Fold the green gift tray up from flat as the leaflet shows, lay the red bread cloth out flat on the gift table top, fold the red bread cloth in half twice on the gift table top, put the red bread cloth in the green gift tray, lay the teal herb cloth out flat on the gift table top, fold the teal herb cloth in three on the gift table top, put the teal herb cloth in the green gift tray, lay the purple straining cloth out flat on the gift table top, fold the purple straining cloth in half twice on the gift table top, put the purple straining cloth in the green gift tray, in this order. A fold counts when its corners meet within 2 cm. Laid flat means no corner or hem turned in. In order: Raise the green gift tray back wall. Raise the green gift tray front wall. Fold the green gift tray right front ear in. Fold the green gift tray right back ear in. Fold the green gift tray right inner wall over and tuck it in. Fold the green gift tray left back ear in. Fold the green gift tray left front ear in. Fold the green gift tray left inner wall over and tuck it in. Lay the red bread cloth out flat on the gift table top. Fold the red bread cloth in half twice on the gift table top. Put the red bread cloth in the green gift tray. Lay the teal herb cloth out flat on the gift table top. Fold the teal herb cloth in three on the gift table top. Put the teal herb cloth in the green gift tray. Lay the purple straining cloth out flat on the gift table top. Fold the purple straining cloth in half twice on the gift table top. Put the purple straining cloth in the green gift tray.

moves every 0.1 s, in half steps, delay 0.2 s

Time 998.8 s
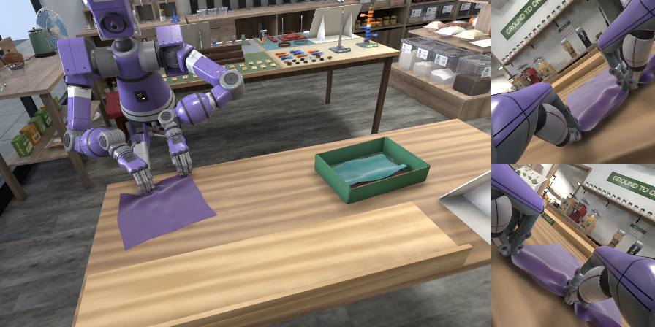C535 R405659454528592471564460434000t515542626i524550626m504547625r487547621e314645522 L430659474516591462463541583000t514460625i520450625m504453626r487453622e480605543

R505496497500502500500t500502499i498499499m501502500r500503500
R500494500502504503500t501498498i499505499m501507500r500507500
R495494503506504506500t503503498i499504500m500503500r500501500
R492494507507504505500t503497497i499510498m500509499r500506500
R492492509507506505500t502499498i499506498m500502500r500502500
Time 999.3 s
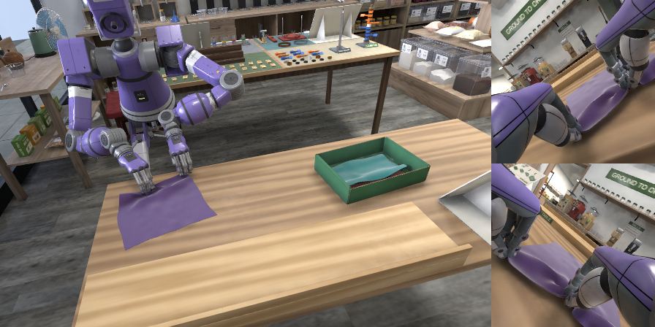C535 R405658454526592472562462432000t513539625i521552626m504553625r487553621e316645522 L430659474516591462463541583000t514460625i520450625m504453626r487453622e480605543

R485484511509510508500t501493499i500508499m500506500r500507500e503494489
R478476510510512510500t500494501i501504501r500506500
R474470510512514509500t499489502i501508502m500510500r501510500
R475470512514516508500t499494501i500504501m500506500r500506500
R475470512512516509500t500491500i500508500m500509500r500509500
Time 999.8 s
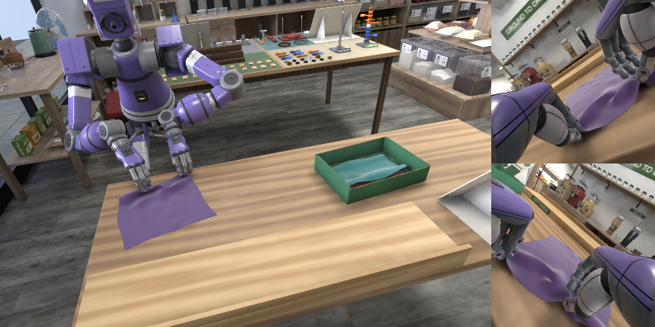C535 R400654457517596478559472424013t516533623i521562625m504560625r487561621e317644520 L430659474516591462463541583000t514460625i520450625m504453626r487453622e480605543

R473474509513516511500t500492500i500507500m500507500r500508500
R471490502515516510500
R470504496514516508500
R467512491514514508500t500499500
R466514489514514508500
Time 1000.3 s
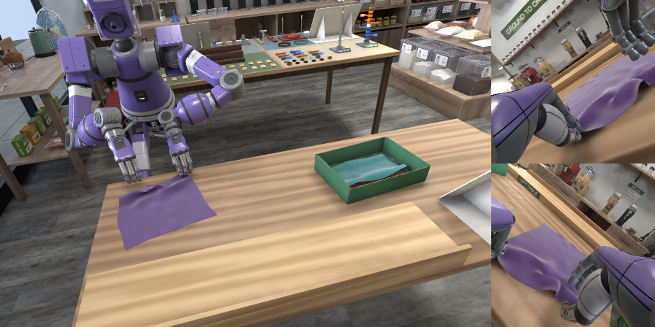C535 R394649459508599487549485414034t515522624i521572625m504571625r487572621e320642516 L430659474516591462463541583000t514460625i520450625m504453626r487453622e480605543

R467516491516516507500
R468512493513516506500
R481506495
R494502497503502501500
hold
